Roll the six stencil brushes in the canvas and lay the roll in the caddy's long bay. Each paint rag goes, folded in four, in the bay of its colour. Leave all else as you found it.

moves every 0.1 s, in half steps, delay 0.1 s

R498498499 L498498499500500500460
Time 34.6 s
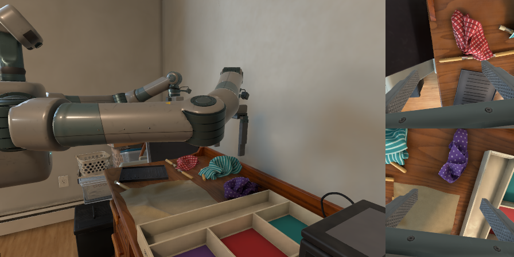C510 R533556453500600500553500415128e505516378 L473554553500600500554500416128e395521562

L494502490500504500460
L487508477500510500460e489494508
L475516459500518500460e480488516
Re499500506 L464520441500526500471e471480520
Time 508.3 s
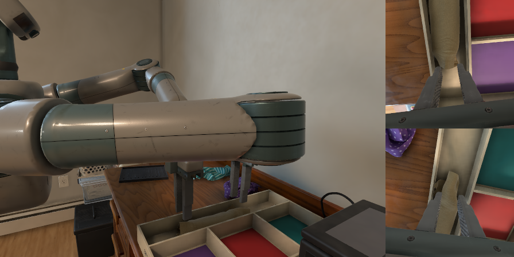C510 R537581415498600498553499415032e527509333 L494582392502600501553500415032e455484462

R498472508 L491468504
R498488504
R497496501
hold
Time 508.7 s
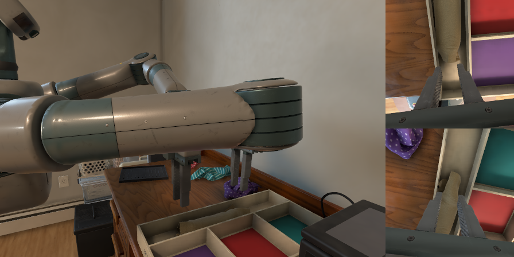C510 R537576417498600498553499415032e526507334 L493576392501600501553500415032e454481462

hold
R498496508 L493498517
R500494513 L487496536
R501492523503502499500 L480494562
R502490530501504498500 L476492582499498502500
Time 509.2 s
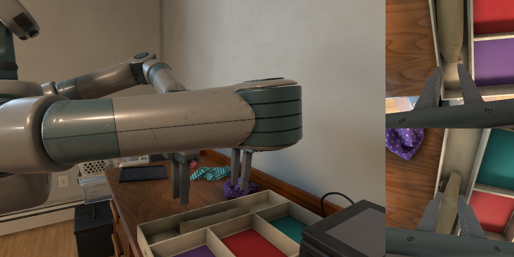C510 R538575418498600498553499415032e526507336 L492576396501600501553500415032e452481468

R503488536501506498500 L473490599
R503488540501506498500 L475490609e457494595
R504488543502506496500 L480492617499500502500e453496595
R505490541502506496500 L484492617e449500593
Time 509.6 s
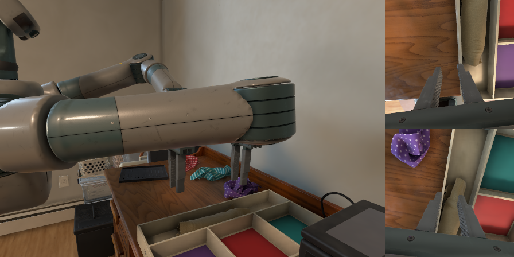C510 R539574425498600499550500413032e526506343 L488575415501600500553500415032e444479485

R505490541502506496500 L488494614499500502500e449508589
R506492540 L492498612e451512581
R505494541501504498500 L497500610e454514573
R505498541501504498500 L502500608e455514566
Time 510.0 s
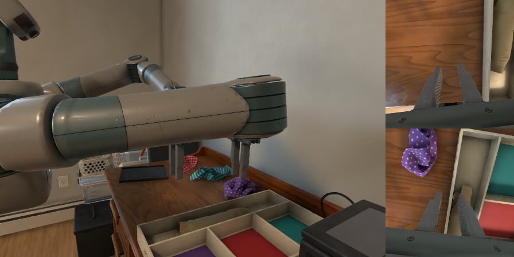C510 R540572433500600500547500412032e526505350 L486574436500600499553499415032e434480501

R504500543501504498500 L509498609
R505500541501504498500 L510496610
R507500542501504498500 L514496612
R507500542500504500500 L518496613
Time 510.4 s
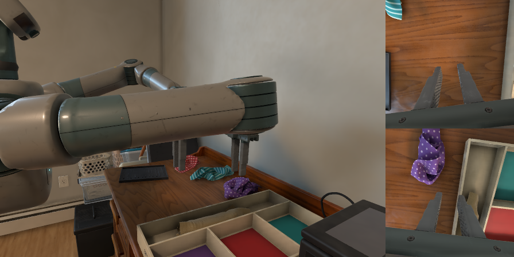C510 R541573440500600500544500410032e524505358 L488574456500600499553499415032e426483512

R509500542500504500500 L523498613
R509500542500504500500 L525500614e474520531
R509500542501504498500 L529502614
R507502541501504498500 L532502613
